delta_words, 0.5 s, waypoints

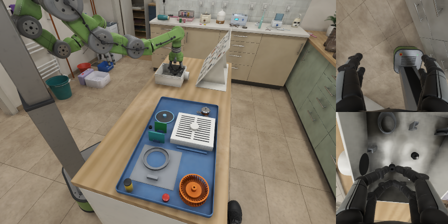R 58 540 1080, 1 99 12, -99 0 10, 10, tips 18 -12 146, 18 14 147, -18 6 146, -18 -5 146. L -442 524 1218, 0 100 0, 65 0 -76, 126, tips 18 74 147, 18 -74 147, -18 -74 147, -18 74 147. Base. Camera 581, 1 64 77, 100 -1 0

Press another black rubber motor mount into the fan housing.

R right 1 down 18 close 10t500510496i500486495m500488495r500512494 L near 1 tipaway 0 B500500501
